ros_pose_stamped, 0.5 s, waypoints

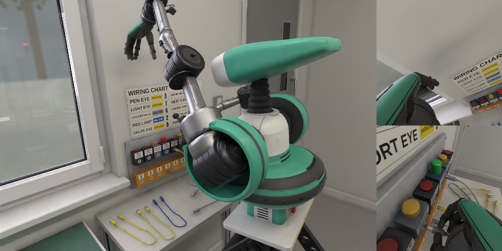R 544 -291 196, 47 5 -88, -18 -97 -15, 2, tips 18 33 107, 19 57 108, 7 44 67, -10 42 60, -22 40 54. L 515 -20 690, 3 0 -100, -100 0 -3, 96, tips 15 12 123, 21 -106 124, 4 -106 125, -13 -107 122, -28 -104 102. Base. Camera -227 649 666, 60 -75 -27, -79 -61 -5
right_pose: {position: {x: 0.5440, y: -0.2914, z: 0.1957}, orientation: {x: -0.964, y: 0.105, z: -0.237, w: 0.049}}
right_gripper: {position: 0.0021}
right_thumb: {thumb_x: 0.0182, thumb_y: 0.0334, thumb_z: 0.1068}
right_index: {index_x: 0.0186, index_y: 0.0568, index_z: 0.1084}
right_middle: {middle_x: 0.0065, middle_y: 0.0442, middle_z: 0.0668}
right_ring: {ring_x: -0.0099, ring_y: 0.0420, ring_z: 0.0596}
right_little: {little_x: -0.0217, little_y: 0.0404, little_z: 0.0540}
left_pose: {position: {x: 0.5148, y: -0.0197, z: 0.6901}, orientation: {x: -0.706, y: 0.708, z: -0.012, w: 0.011}}
left_gripper: {position: 0.0960}
left_thumb: {thumb_x: 0.0150, thumb_y: 0.0120, thumb_z: 0.1231}
left_index: {index_x: 0.0211, index_y: -0.1056, index_z: 0.1242}
left_middle: {middle_x: 0.0039, middle_y: -0.1062, middle_z: 0.1253}
left_ring: {ring_x: -0.0126, ring_y: -0.1069, ring_z: 0.1215}
left_little: {little_x: -0.0282, little_y: -0.1044, little_z: 0.1022}
base: {forward: 0.0000, left: 0.0000, turn_left: 0.000}

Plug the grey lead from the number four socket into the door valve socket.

right_pose: {position: {x: 0.5471, y: -0.2924, z: 0.1969}, orientation: {x: -0.964, y: 0.105, z: -0.237, w: 0.049}}
right_gripper: {position: 0.0000}
right_thumb: {thumb_x: 0.0187, thumb_y: 0.0385, thumb_z: 0.1037}
right_index: {index_x: 0.0195, index_y: 0.0513, index_z: 0.1059}
right_middle: {middle_x: 0.0066, middle_y: 0.0453, middle_z: 0.0636}
right_ring: {ring_x: -0.0099, ring_y: 0.0430, ring_z: 0.0563}
right_little: {little_x: -0.0217, little_y: 0.0414, little_z: 0.0525}
left_pose: {position: {x: 0.5146, y: -0.0197, z: 0.6902}, orientation: {x: -0.706, y: 0.708, z: -0.012, w: 0.011}}
base: {forward: 0.0004, left: -0.0002, turn_left: 0.000}
